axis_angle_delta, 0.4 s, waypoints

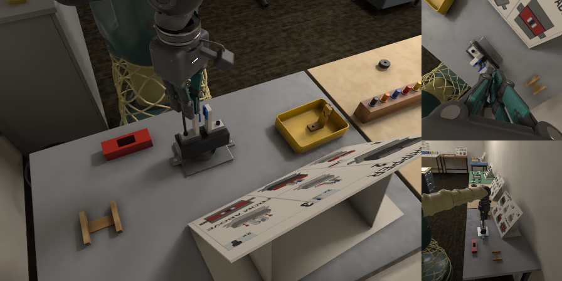R 697 -23 193, -1 -1 -100, 59 -80 1, 4. Camera 1069 -88 601, -55 17 -81, 30 96 0

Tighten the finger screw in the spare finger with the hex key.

position: 0.0 -0.1 -0.1; rotation: -0.04 0.02 -1.00 8.0; gripper: 0.0
